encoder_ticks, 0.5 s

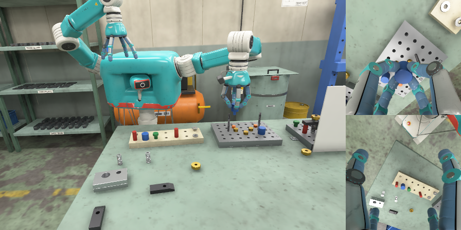R joints 121 21 -53 73 113 -115 -1, 352 39 322, 0 0 -100, 0 100 0, 126, tips 0 -73 123, 72 0 123, 0 72 123, -72 0 123. L joints 76 96 -60 94 -76 98 -66, 423 505 151, 0 0 -100, 10 -100 0, 21, tips 0 17 123, 17 0 123, 0 -17 123, -17 0 123. Torso joints 359. Base. Camera 1156 452 395, -91 -22 -36, -22 97 -4
3425,2282,1447,2879,3330,742,2037,126,0,-73,123,72,0,123,0,72,123,-72,0,123,2911,3142,1367,3120,1188,3164,1296,21,0,17,123,17,0,123,0,-17,123,-17,0,123,359,0,0,2048

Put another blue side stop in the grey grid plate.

3425,2283,1447,2879,3330,742,2037,126,0,-73,123,72,0,123,0,72,123,-72,0,123,2872,3158,1358,2971,1167,3158,1207,6,0,1,114,-5,1,111,1,5,110,4,1,111,359,0,0,2048
